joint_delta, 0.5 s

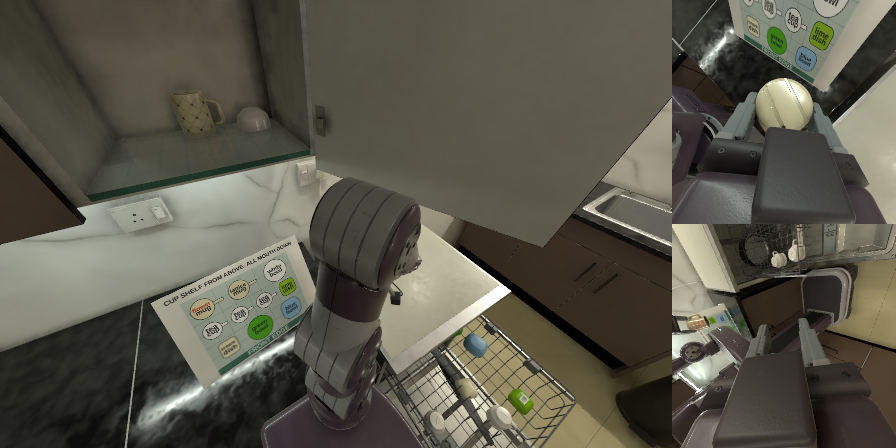R joints 59 36 14 91 -157 -79 110, 289 -403 1031, 1 70 -71, -1 -71 -70, 42. L joints 24 -4 7 142 142 -63 -58, 144 359 1116, -51 37 -78, 79 55 -26, 72. Torso joints 753. Base. Head 60 40. Camera -17 73 1639, 38 66 -64, 87 -50 0

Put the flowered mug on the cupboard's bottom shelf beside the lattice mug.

R500500500500500501500500 L875454441465446471235490 B500500500 E500500
